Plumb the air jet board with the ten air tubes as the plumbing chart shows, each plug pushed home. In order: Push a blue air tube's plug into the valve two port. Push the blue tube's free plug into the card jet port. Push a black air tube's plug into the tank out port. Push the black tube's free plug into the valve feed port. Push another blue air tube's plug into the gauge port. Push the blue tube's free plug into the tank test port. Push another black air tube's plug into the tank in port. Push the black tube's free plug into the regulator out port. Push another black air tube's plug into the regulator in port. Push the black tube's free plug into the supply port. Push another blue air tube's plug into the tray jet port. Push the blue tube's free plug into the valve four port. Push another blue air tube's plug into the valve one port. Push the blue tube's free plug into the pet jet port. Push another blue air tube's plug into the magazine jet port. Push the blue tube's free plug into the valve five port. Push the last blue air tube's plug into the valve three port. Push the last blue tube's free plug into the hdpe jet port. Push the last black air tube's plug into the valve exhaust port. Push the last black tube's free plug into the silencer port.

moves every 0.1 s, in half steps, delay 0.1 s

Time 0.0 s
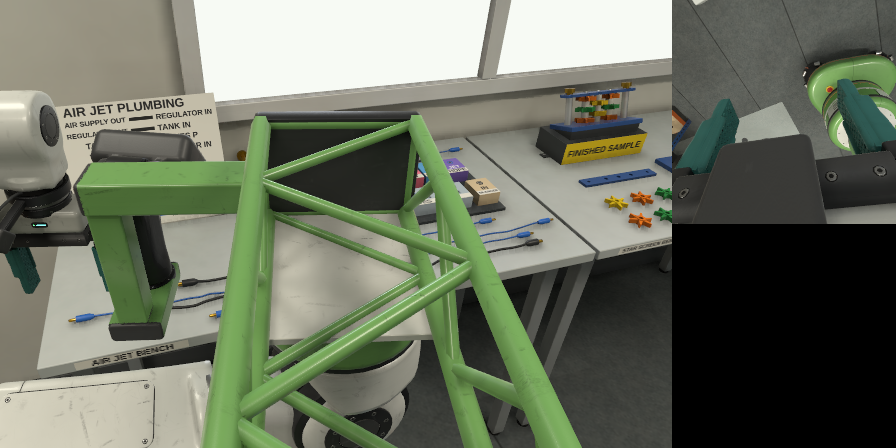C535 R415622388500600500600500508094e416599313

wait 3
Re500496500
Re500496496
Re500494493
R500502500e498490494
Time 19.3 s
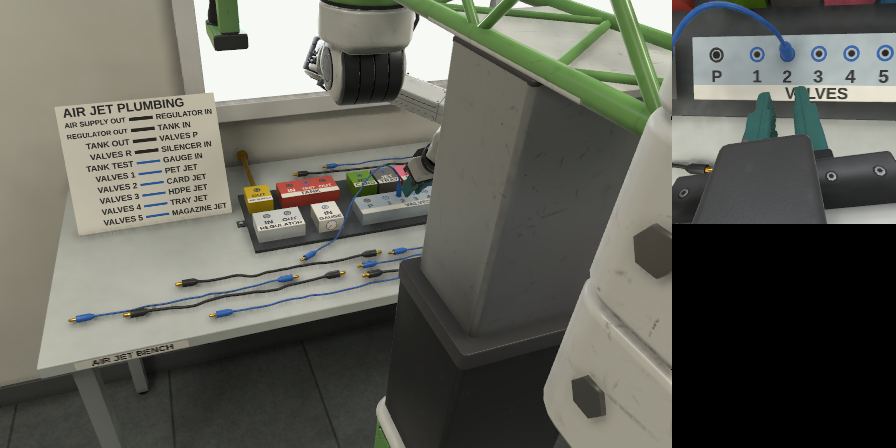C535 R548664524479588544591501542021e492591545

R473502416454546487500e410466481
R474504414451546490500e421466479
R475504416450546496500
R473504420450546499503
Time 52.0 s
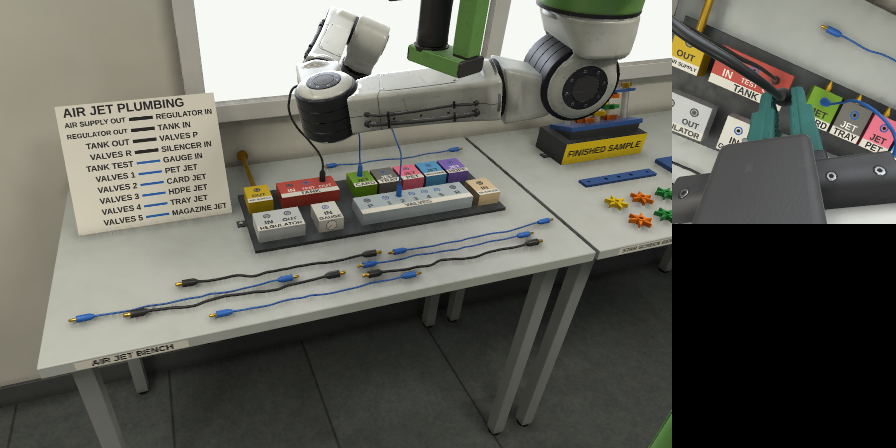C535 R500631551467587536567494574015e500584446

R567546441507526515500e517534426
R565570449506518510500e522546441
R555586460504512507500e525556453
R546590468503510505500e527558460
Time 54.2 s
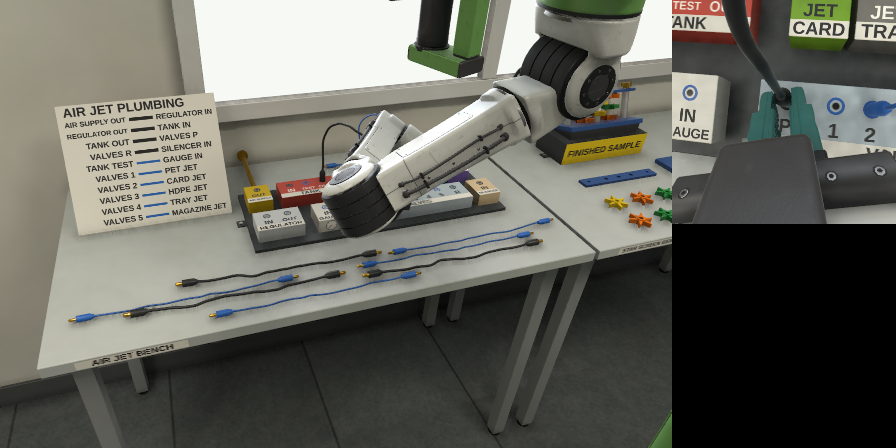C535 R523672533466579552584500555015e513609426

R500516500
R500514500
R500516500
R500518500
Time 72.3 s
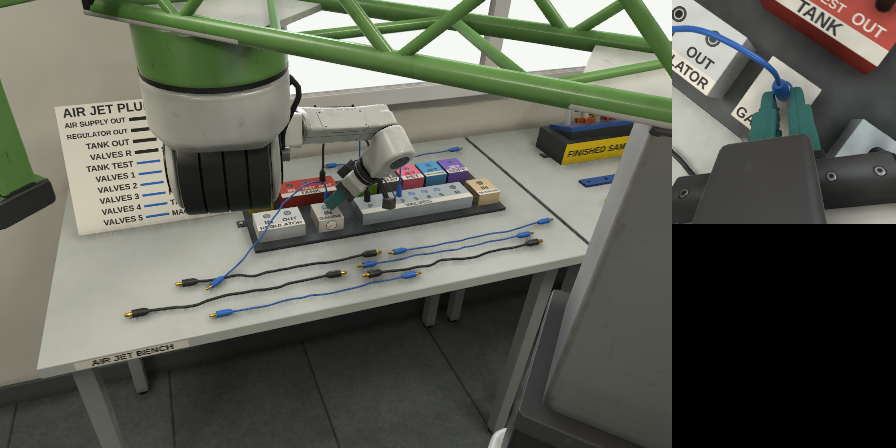C535 R500673523443578528544500590013e466600465

R500496500
hold
hold
hold
R499498498500502500500
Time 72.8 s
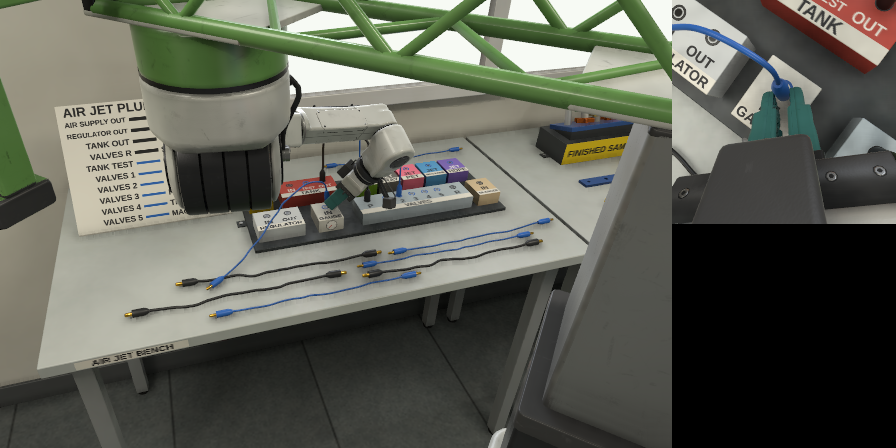C535 R500673523444578527544500590013e466600465

hold
hold
hold
R513482494493492488500
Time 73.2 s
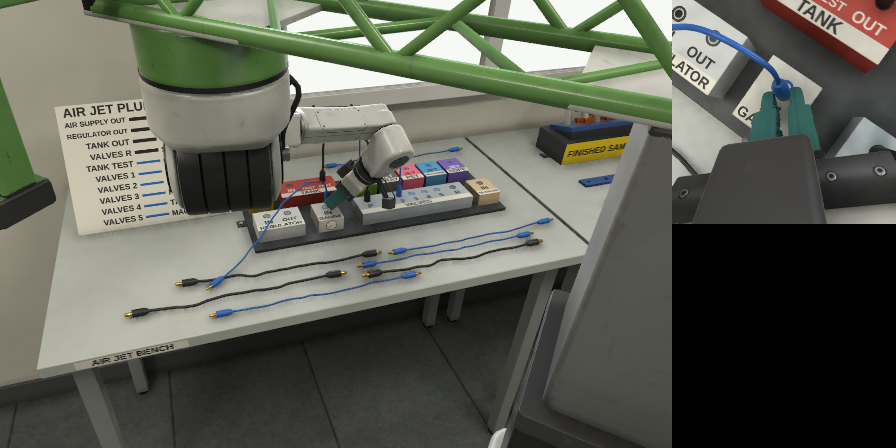C535 R500673523444578528545500589013e465600465

R525468487487484473500
R536470482483478459500
R541484479481472451500
R545492478482470445500e474522488
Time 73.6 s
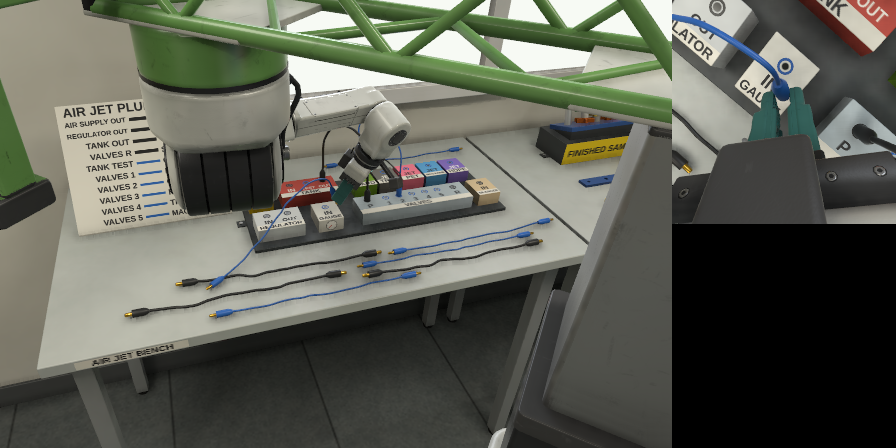C535 R507667519465593511531500595013e461601464

R548496479485470443500
R550498478488470444500
R551500475491470442500
R549506476496470441500
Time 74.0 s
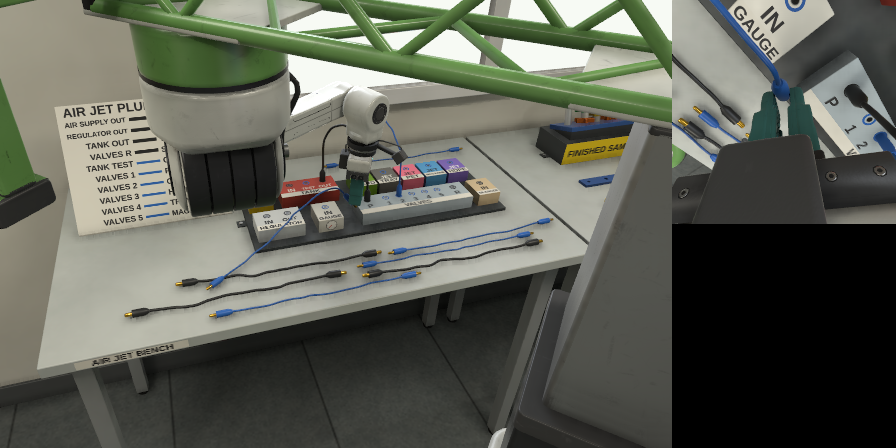C535 R517667515504600499509500600013e454610459

R547514477498470440500
R545526478500470441500e468586428
R543534478503470441500
R543540478509470443500
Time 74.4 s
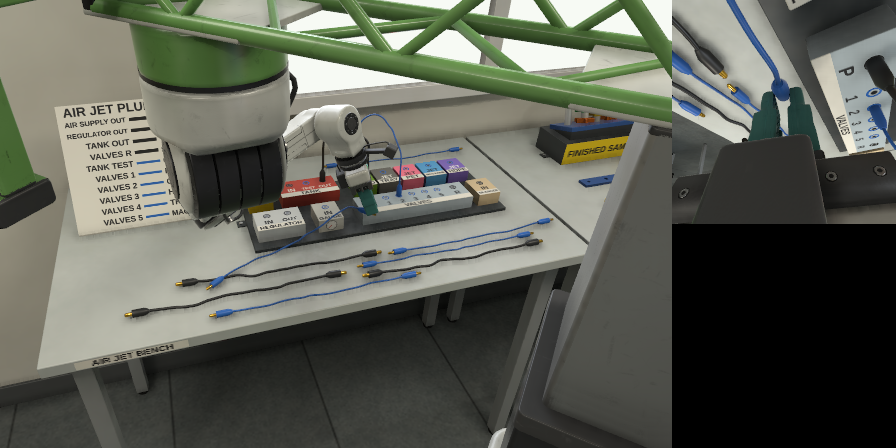C535 R527672510545589505487501599013e448628444

R540548477511472446500
R528554485509480461500
R516556492505488478500
R507538496504494491500
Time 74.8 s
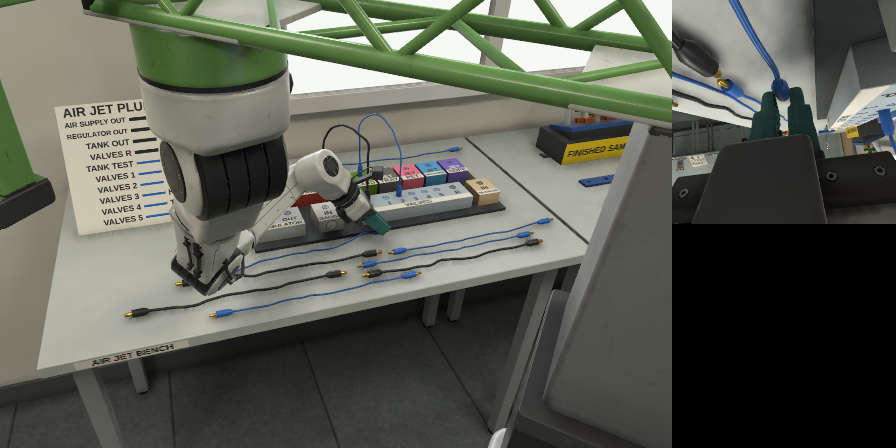C535 R533683507567572518473501596013e451644425

hold
hold
R500500500
hold
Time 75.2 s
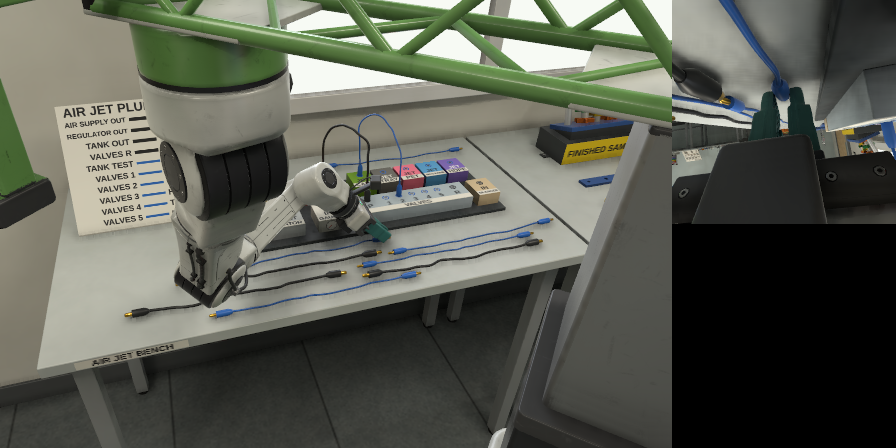C535 R533685507568571520472500596013e452645424

R500500500500500500514
hold
hold
hold
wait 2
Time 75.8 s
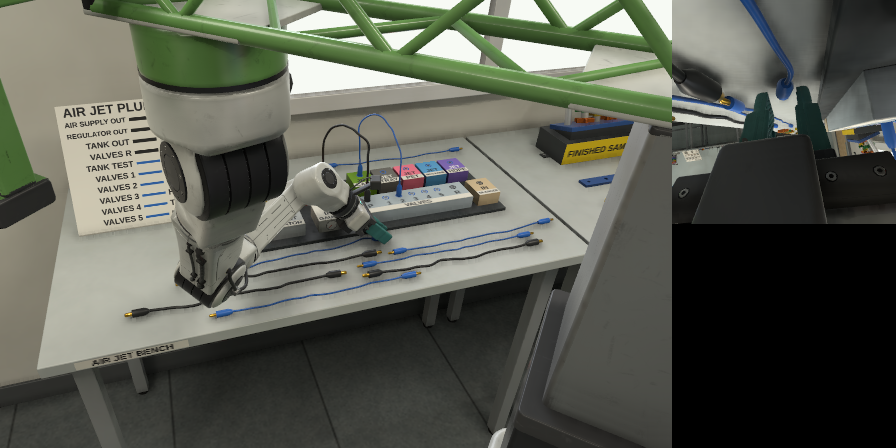C535 R533685507568571520472500596027e452645424

R497500499501500497500
R491500496502500489500
R485500495504500483500
R485500495504500483500
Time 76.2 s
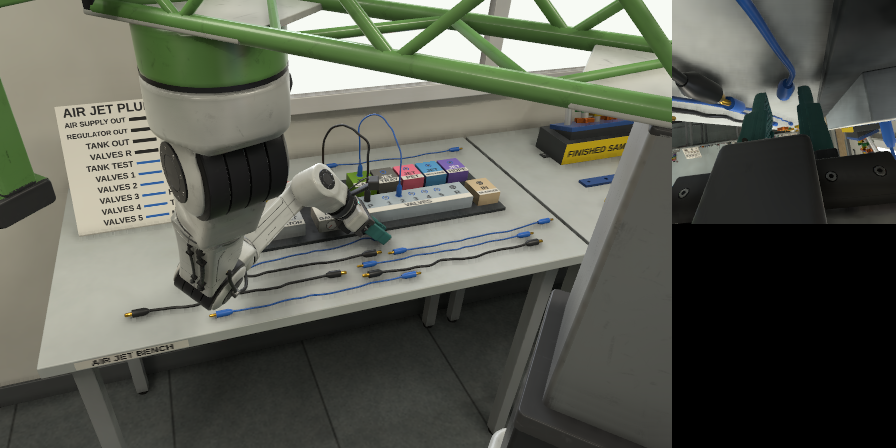C535 R532685506571567521472501596027e452647420

R492500498504500488500
R497500499
hold
hold
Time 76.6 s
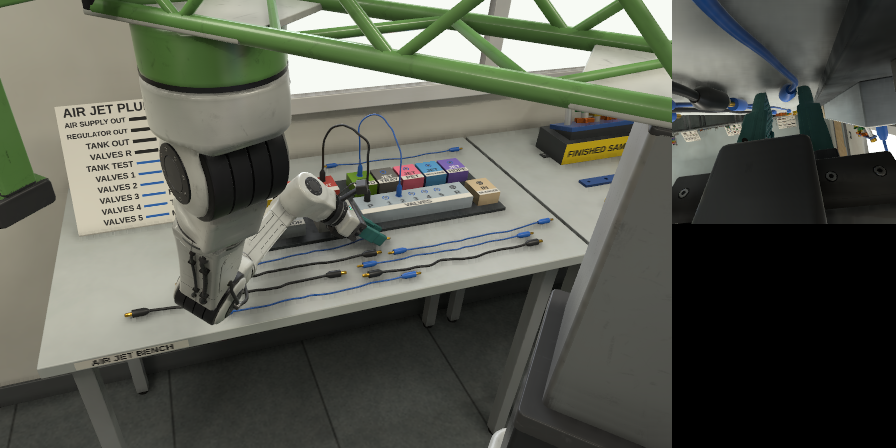C535 R530685506576562522472501596027e452649417

hold
hold
R500498500499508503494
R500498500500518507500
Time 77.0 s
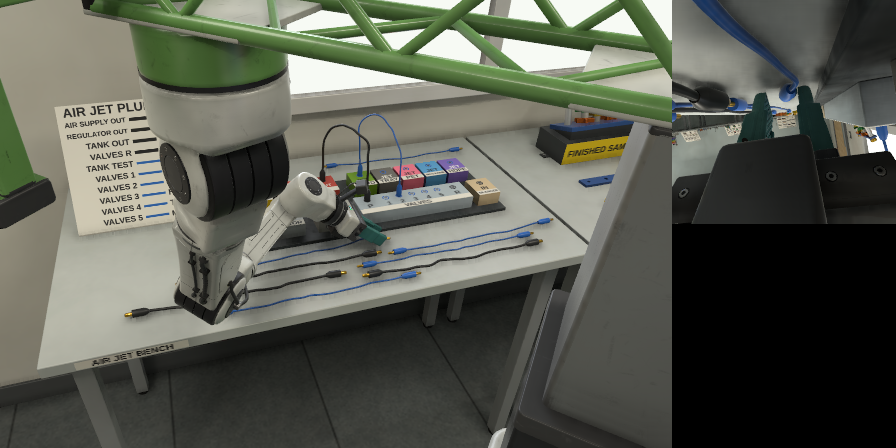C535 R530685506576562522472501596027e452648418

R499498503499524510500
R499498503498524511504
R498502504498520508500
R499508503499514506490
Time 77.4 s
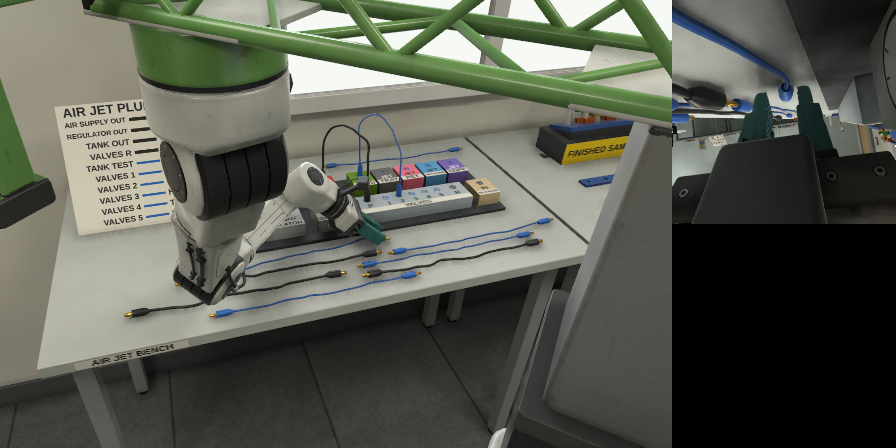C535 R530685506574567509488500599021e451643428

R500506500499508503480
hold
hold
R500498500499500503500e493494507
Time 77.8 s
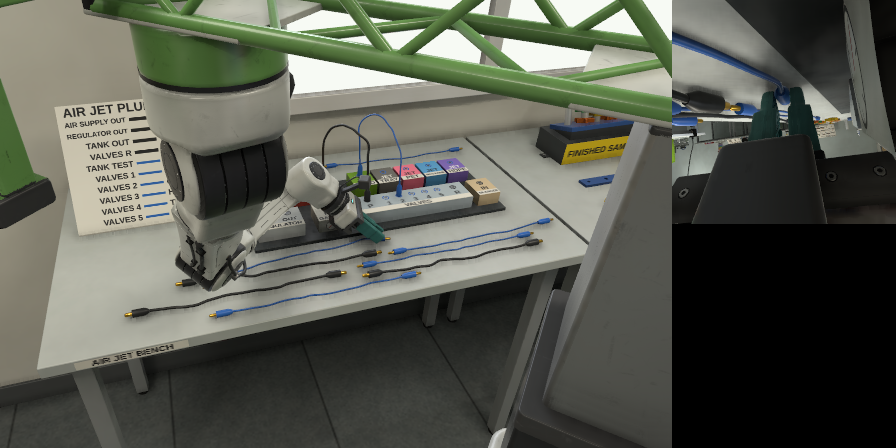C535 R530685507573568505493500600013e451641429

R500478500500504514500
R500456500499510529500
R504446502500516545500
R505448504500520557500
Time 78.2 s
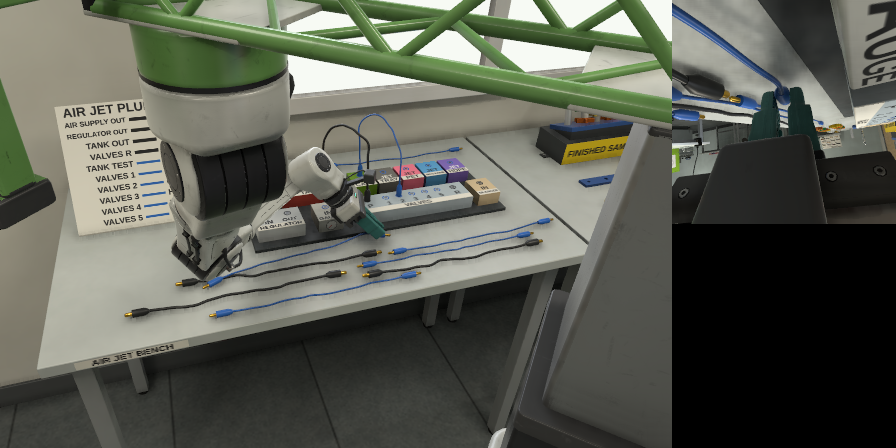C535 R530680507563578501498500600013e449634439

R503450505502522563500
R498454508505520563500
R489458509509520563500e548406576
R478464514511522562500e550410563
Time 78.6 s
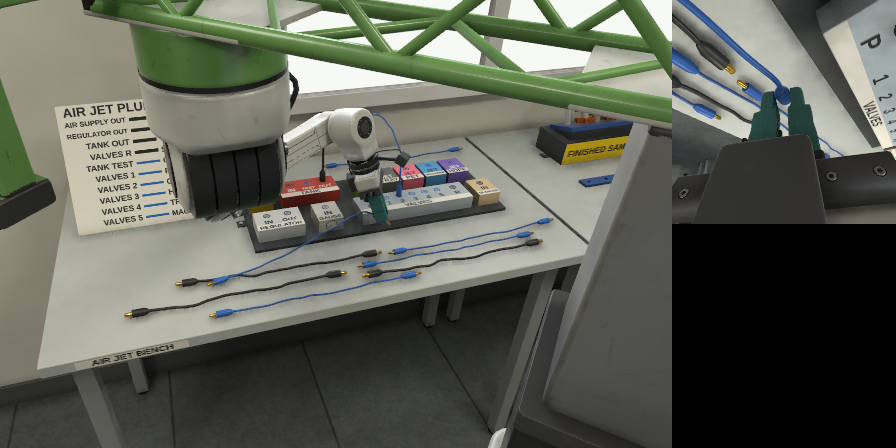C535 R530670508522597497513500599013e456614457

R463470521512522561500e551420551
R451478527515520561500
R430484535517520560500
R412488541519520559500
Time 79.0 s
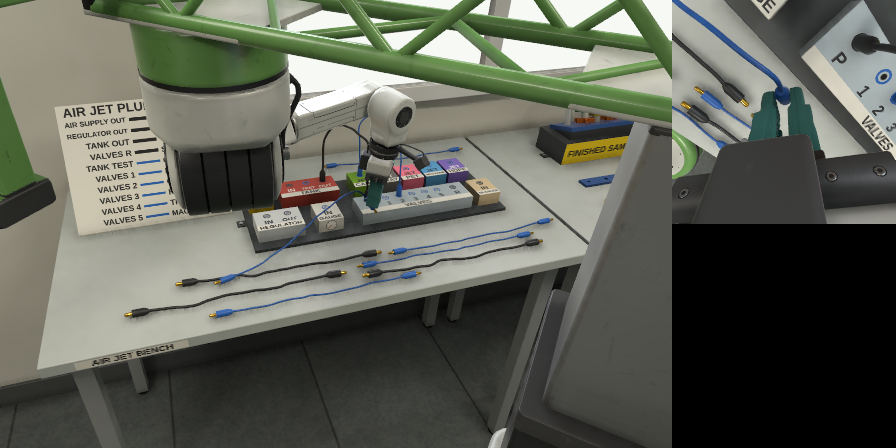C535 R522664513478597507528500596013e465600465

R402494548520520558500e507460515
R405502548523520554500
R426518537518516543500
R452528521513510527500
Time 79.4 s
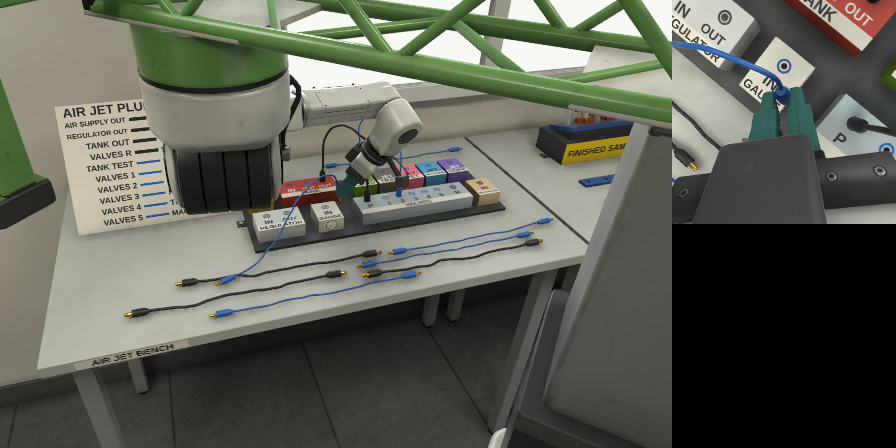C535 R502664522444579525541500591013e466595467

R478522509506506513500
hold
hold
hold
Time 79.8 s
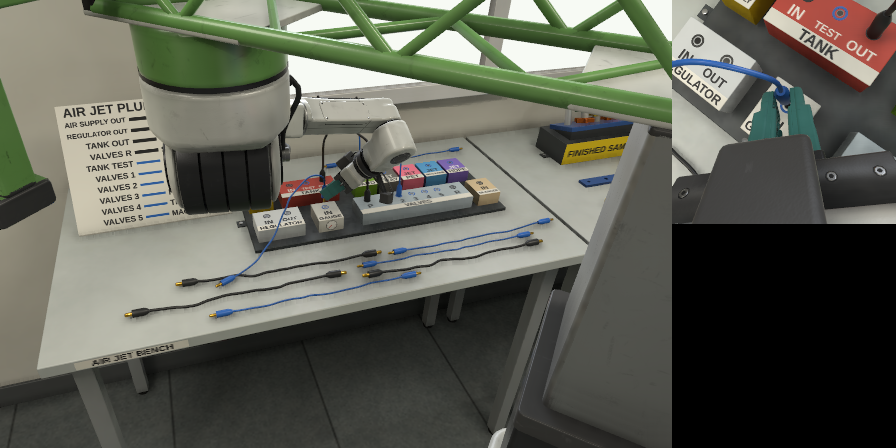C535 R498667524438573530545501590013e466596467

hold
hold
hold
R499504498
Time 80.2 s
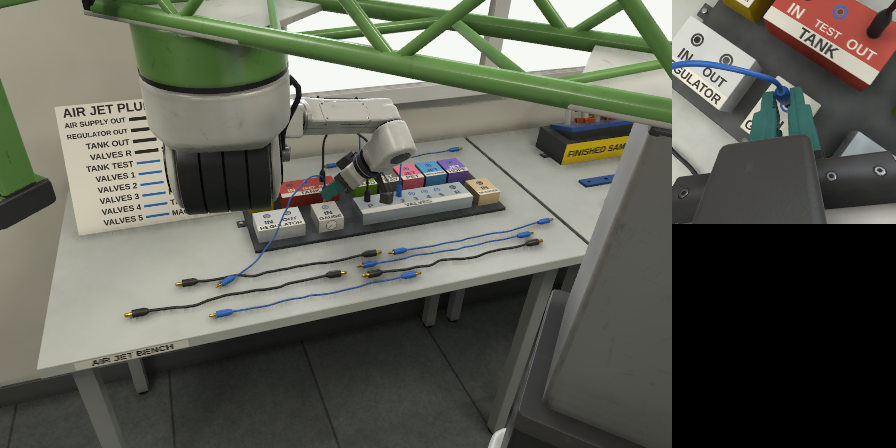C535 R498667524439573530545501590013e466596467

R499508498
R500512500
R502512499502500499500
R502512499
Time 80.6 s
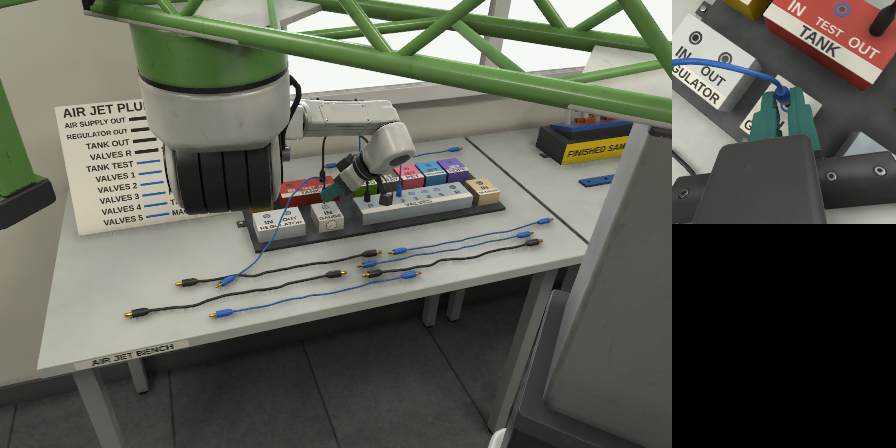C535 R498669524439573530544500590013e467597466

R500512500
R500512500
R500512500
R498514501
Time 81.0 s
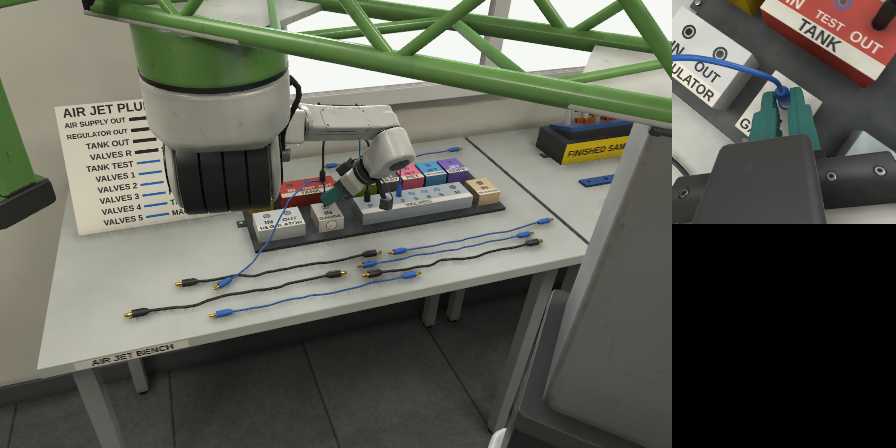C535 R498671524439573531544500590013e467599466

R498514501
R498514501
R499516498
R499518498
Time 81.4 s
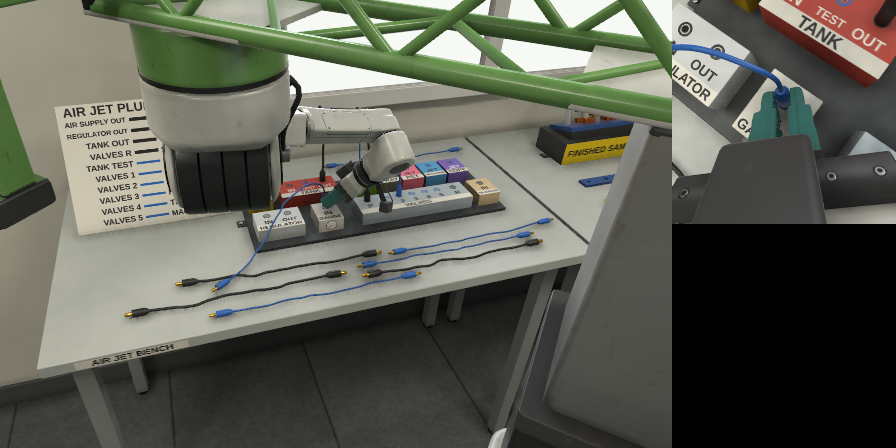C535 R498673524438572531544500590013e468599466

R500520496
R499520498
R499520498e504504500
R500498500500500500500e497500499
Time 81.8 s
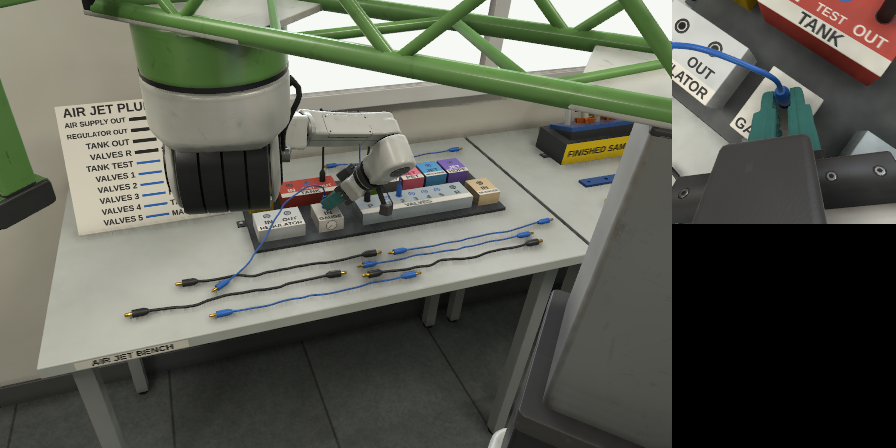C535 R498674524438572531544499590013e469600466

R499498498499500498500
hold
hold
hold
